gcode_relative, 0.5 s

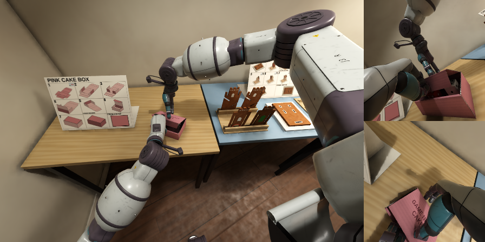R 678 -121 90, -54 14 -83, 80 -21 -56, 92, tips 21 2 153, 30 114 154, 6 114 154. L 606 -60 92, 62 -12 -78, -76 15 -63, 0, tips 18 -56 152, 31 -63 154, 5 -65 154. Base. Camera 150 -24 642, 62 -20 -76, -31 -95 0

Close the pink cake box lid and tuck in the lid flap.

T1 G91 G1 X-3.8 Y1.5 Z-5.5 A-2.0 B-7.0 C0.0 S91.0
T2 G91 G1 X-7.9 Y4.2 Z-5.0 A-1.0 B-5.8 C0.0 S0.0
T2 M100 (thumb) 0.0 -1.1 -0.5
T2 M100 (middle) 0.4 1.3 -0.7
